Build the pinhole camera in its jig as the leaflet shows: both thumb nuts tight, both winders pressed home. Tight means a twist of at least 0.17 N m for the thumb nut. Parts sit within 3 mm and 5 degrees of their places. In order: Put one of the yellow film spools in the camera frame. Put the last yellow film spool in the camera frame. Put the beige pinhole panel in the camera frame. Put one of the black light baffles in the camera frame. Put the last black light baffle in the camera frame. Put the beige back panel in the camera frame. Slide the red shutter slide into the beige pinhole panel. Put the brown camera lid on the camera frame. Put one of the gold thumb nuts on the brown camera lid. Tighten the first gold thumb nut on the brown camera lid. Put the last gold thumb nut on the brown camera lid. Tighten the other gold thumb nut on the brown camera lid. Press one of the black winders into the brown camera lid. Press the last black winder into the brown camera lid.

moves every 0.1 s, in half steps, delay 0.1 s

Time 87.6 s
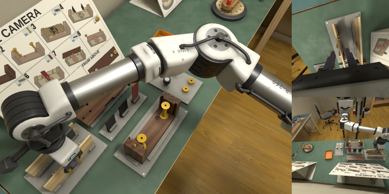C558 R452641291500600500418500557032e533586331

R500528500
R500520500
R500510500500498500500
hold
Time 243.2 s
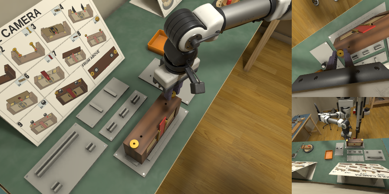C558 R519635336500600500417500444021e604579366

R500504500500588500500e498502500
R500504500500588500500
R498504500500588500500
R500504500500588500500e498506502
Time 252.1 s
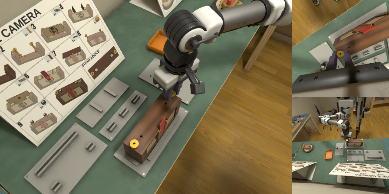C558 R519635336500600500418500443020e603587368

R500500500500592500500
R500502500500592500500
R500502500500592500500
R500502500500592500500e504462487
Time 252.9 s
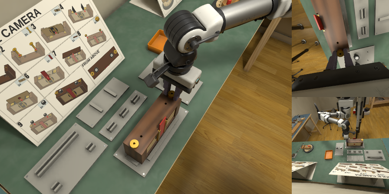C558 R519635336500600500425500566020e605577365

R498500500500592500500e496506503
R498500500500592500500
R498500500500592500500e500504502
R500502500500592500500e500508502
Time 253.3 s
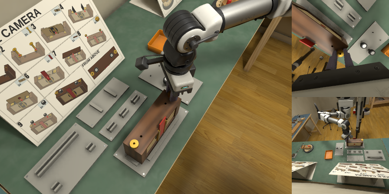C558 R519635336501600500489500599020e604576365

R500502500500592500500
R500500500500592500500e500504502
R500500500500592500500e499508504
R498500500500592500500
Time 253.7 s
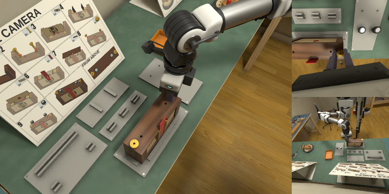C558 R519635336501600500545500589020e605576365

R500500500500592500500e500494498
R500500500500592500500e500506502
R500500500500592500500
R500500500500592500500e500504500
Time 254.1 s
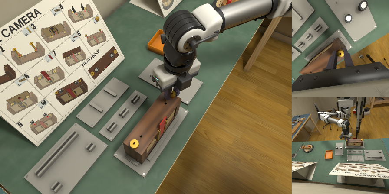C558 R520635336500600499590500543020e605577366

R500500502500594500500e500508502
R498500500500592500500e500498498
R500500500500592500500e498504502
R500500500502592500500e498504502
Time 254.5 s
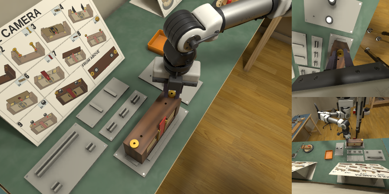C558 R520636335500600499595500470020e605577365

R500500500500590500500
R500500500500574500500
R500500500500554500500
R500500500500530500500
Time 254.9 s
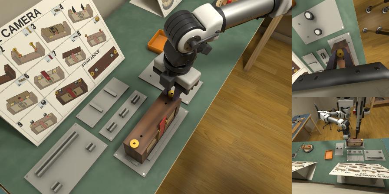C558 R519636335500600500570500428020e605574365

hold
hold
R500500500500500500515
R500500500500500500507
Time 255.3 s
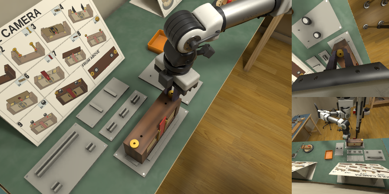C558 R519636335500600500563500423020e605573364

hold
hold
hold
hold
R500500500500496500500
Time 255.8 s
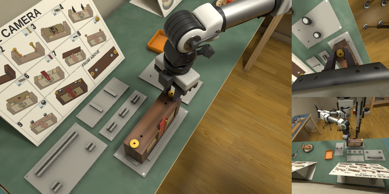C558 R519636335500600500563500422027e605573364

R500500500500476500500
R500500500500454500500
R500500500500424500500e495532511
R500500500500402500500
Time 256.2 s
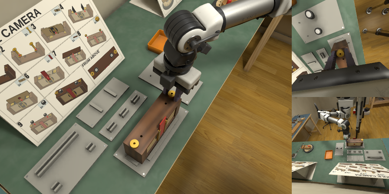C558 R519635336500600500584500446027e605576365

R498500500500390500500
R500500500500388500500
R500500498500388500500e491540511
R500500498500388500500
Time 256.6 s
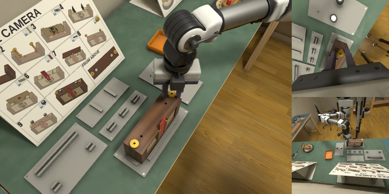C558 R520635336500600499598500522027e603584368

R500502500500388500500
R500500500500388500500
R500500500500388500500
R500500500500388502500e498512502
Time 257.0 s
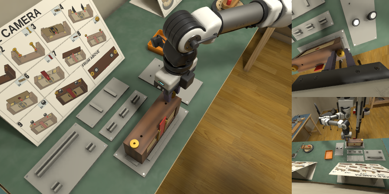C558 R519635336501600499560500580027e602589369

R500500500500388500500e502498500
R500500500500388500500
R500500500500388500500e498512500
R500500502500388500500e504494499
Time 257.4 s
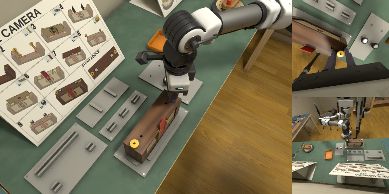C558 R519636336500600500474500597027e602592369

R500500502500388500500
R500500500500388500500e500502502
R500502498500388500500e502492500
R500500500500388500500
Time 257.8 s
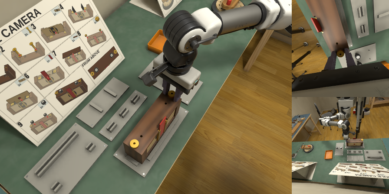C558 R519636336500600500413500549027e602590369

R500500500500388500500
R500502500498388500500e502496498
R500500500500388500500
R500498500500388500500
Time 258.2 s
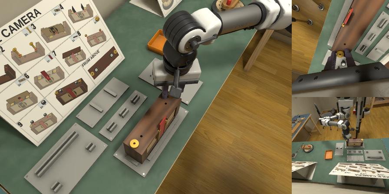C558 R519636336500600500404500471027e602591369

R500500498500388500500e498500500
R500502500500388500500e504484497
R502498500500388500500
R500498500500392500500
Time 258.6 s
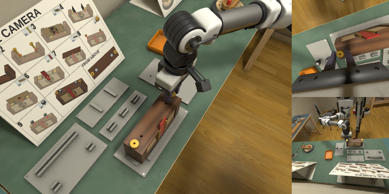C558 R519635335500600500454500411027e602591369

R498500502500410500500
R500502502500434500500
R500500500500464500500
hold
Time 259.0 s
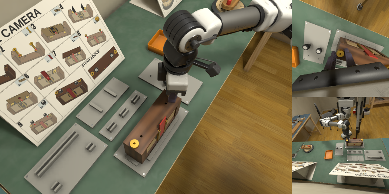C558 R519636335500600500501500400027e601594370

hold
R500500500500502500493
hold
R500500500500500500500
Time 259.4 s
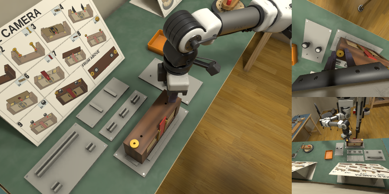C558 R519635335500600500502500400027e601595370

R500500500500500500504
hold
R500500500500500500493
hold
hold
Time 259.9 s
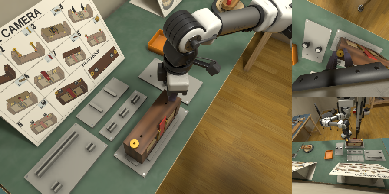C558 R519635335500600500502500400021e601595370

hold
hold
R500500500500500500493
R500500500500500500504
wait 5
R500500498500518500500
R500500498500540500500
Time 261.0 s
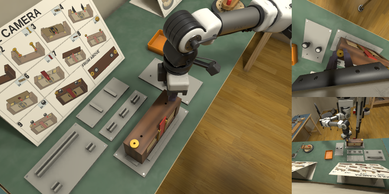C558 R519636336500600500502500400019e601595370

R500500500500564500500
R500500500500580500500
R500500500500590500500
R500500500500592500500
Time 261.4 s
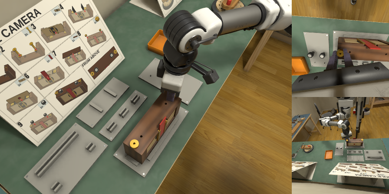C558 R519636336500600500455500411019e602590369

R500500500500592500500
R500500500500592500500
R500500498500592500500
R500500498500592500500
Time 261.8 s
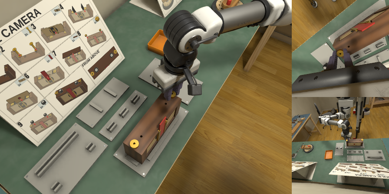C558 R519636336500600500413500450019e603586368

R500500500500592500500
R500500500500592500500
R500500500500592500500
R500500500500592500500
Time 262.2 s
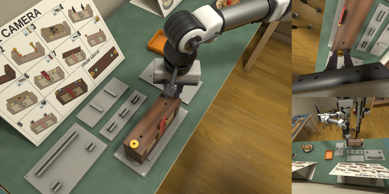C558 R519636336500600500401500514019e604581367

R500500500500592500500e503478494
R500500500500592500500e500498500
R498500500500592500500
R498500500500592500500e498502500
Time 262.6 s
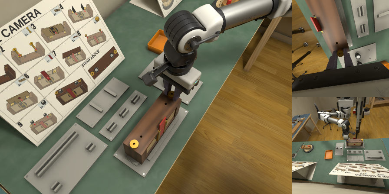C558 R519636336500600500430500572019e605577366

R498500500500592500500e498508502
R498500500500592500500
R500500500500592500500e502492498
R500500500500592500500e500506502
